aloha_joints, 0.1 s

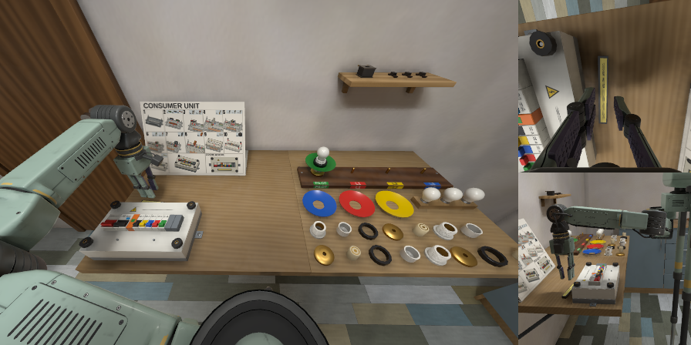R joints -83 103 86 84 79 100 96, 641 374 78, -8 2 -100, 99 -12 -8, 26. Torso joints 581. Base. Head 0 42. Camera 240 0 517, 74 0 -67, 0 -100 0
[-1.456, 1.790, 1.493, 1.463, 1.375, 1.746, 1.667, 0.22, 0.581, 0.000, 0.000, 0.000, 0.001, 0.734]

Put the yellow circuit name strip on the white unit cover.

[-1.470, 1.750, 1.522, 1.516, 1.403, 1.705, 1.636, 0.22, 0.581, 0.000, 0.000, 0.000, 0.001, 0.734]
